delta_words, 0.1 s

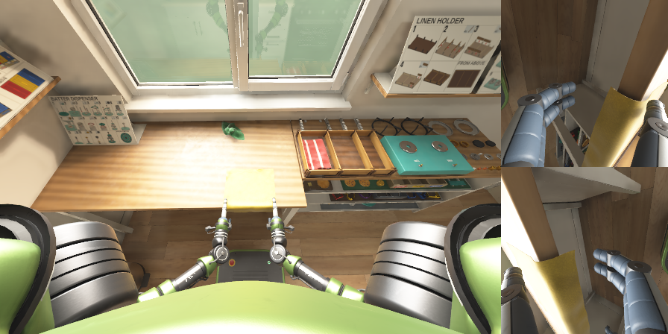R 118 906 252, -4 77 64, -6 64 -77, 101, tips 0 -97 133, 12 22 147, -12 22 146. L -127 920 252, 5 77 64, -6 -64 77, 101, tips 0 97 133, 12 -21 146, -12 -21 147. Base. Head 0 58. Camera 1645, 0 85 53, 100 0 0

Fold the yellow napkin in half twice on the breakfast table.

R right 0 open 1t500499500i500500500m500500500 L down 5 tipaway 0 close 1t500500500i500500500m500500500
